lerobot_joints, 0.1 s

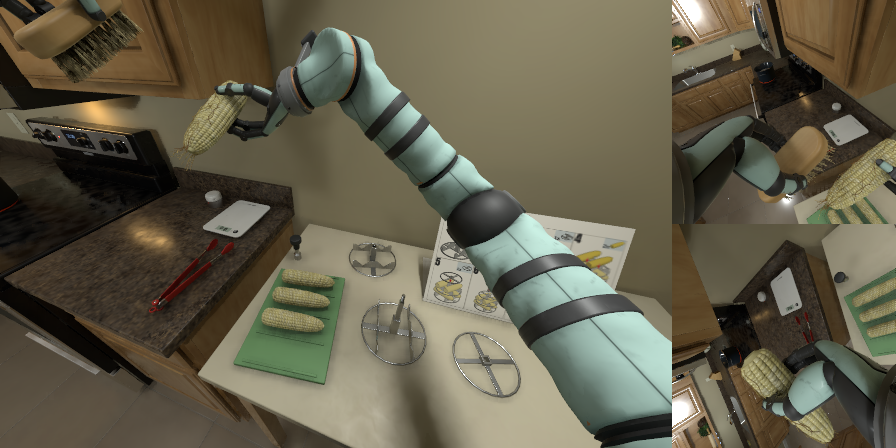R joints 94 23 -33 72 -115 74 -48, 547 140 1378, 10 98 19, 34 14 -93, 34, tips 13 16 104, 18 61 105, 4 63 105. L joints 161 64 -112 80 -118 132 -112, 433 224 1478, 35 -29 -89, -31 -93 19, 38, tips 13 -13 105, 17 -63 105, 3 -63 105. Torso joints 301. Base. Camera 119 -6 1445, 80 -7 -60, -8 -100 1
{"right_j1.pos": 93.5, "right_j2.pos": 23.2, "right_j3.pos": -33.0, "right_j4.pos": 72.2, "right_j5.pos": -115.0, "right_j6.pos": 74.1, "right_j7.pos": -48.3, "right_grip.pos": 42, "right_thumb_x.pos": 12.9, "right_thumb_y.pos": 15.5, "right_thumb_z.pos": 104.0, "right_index_x.pos": 18.2, "right_index_y.pos": 61.2, "right_index_z.pos": 105.1, "right_middle_x.pos": 4.1, "right_middle_y.pos": 62.9, "right_middle_z.pos": 104.9, "left_j1.pos": 161.2, "left_j2.pos": 63.6, "left_j3.pos": -112.0, "left_j4.pos": 79.8, "left_j5.pos": -117.9, "left_j6.pos": 132.2, "left_j7.pos": -111.7, "left_grip.pos": 47, "left_thumb_x.pos": 12.8, "left_thumb_y.pos": -12.6, "left_thumb_z.pos": 104.6, "left_index_x.pos": 17.1, "left_index_y.pos": -62.5, "left_index_z.pos": 105.2, "left_middle_x.pos": 3.3, "left_middle_y.pos": -63.1, "left_middle_z.pos": 105.3, "t1.pos": 301.4, "forward.pos": 0.0, "left.pos": 0.0, "turn_left.pos": 0.0}

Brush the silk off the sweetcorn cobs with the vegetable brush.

{"right_j1.pos": 93.5, "right_j2.pos": 23.3, "right_j3.pos": -32.9, "right_j4.pos": 72.3, "right_j5.pos": -115.0, "right_j6.pos": 74.1, "right_j7.pos": -48.3, "right_grip.pos": 23, "right_thumb_x.pos": 17.7, "right_thumb_y.pos": 56.2, "right_thumb_z.pos": 86.1, "right_index_x.pos": 16.6, "right_index_y.pos": 33.4, "right_index_z.pos": 94.3, "right_middle_x.pos": 4.0, "right_middle_y.pos": 45.5, "right_middle_z.pos": 98.4, "left_j1.pos": 161.6, "left_j2.pos": 61.9, "left_j3.pos": -112.2, "left_j4.pos": 82.2, "left_j5.pos": -119.3, "left_j6.pos": 131.7, "left_j7.pos": -110.4, "left_grip.pos": 28, "left_thumb_x.pos": 15.2, "left_thumb_y.pos": -43.5, "left_thumb_z.pos": 95.7, "left_index_x.pos": 17.4, "left_index_y.pos": -42.4, "left_index_z.pos": 100.0, "left_middle_x.pos": 2.9, "left_middle_y.pos": -53.3, "left_middle_z.pos": 102.4, "t1.pos": 301.5, "forward.pos": 0.0, "left.pos": 0.0, "turn_left.pos": 0.0}
